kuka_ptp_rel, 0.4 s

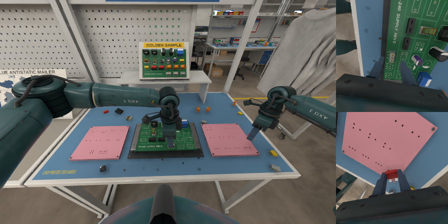R joints 64 68 -63 91 -90 95 -22, 438 -399 67, -10 13 -99, 68 -72 -16, 29. L joints 95 13 -100 96 -87 77 -14, 420 -25 82, 2 -6 -100, 99 -10 2, 43. Torso joints 396. Base. Camera 115 -3 479, 78 -2 -63, -3 -100 0

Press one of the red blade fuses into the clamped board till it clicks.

R: PTP_REL {A1 1.31, A2 -10.39, A3 2.06, A4 2.84, A5 8.72, A6 4.39, A7 -5.82}
R: GRIP(0.5)
L: PTP_REL {A1 -2.85, A2 16.75, A3 8.73, A4 13.10, A5 -0.29, A6 -12.13, A7 -31.48}
L: GRIP(45.7)
